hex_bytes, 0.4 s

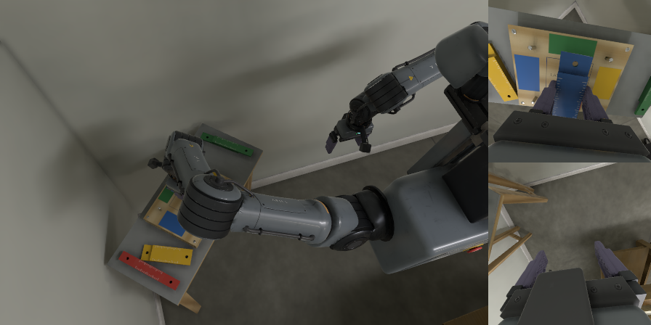R 345 937 544, 0 100 0, 96 0 28, 94. L -157 1029 421, 0 100 0, 49 0 87, 49. Base. Camera 1132, 2 89 45, 100 -3 0

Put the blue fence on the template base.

80080080080080080000082E53684A8038017AA954800800800
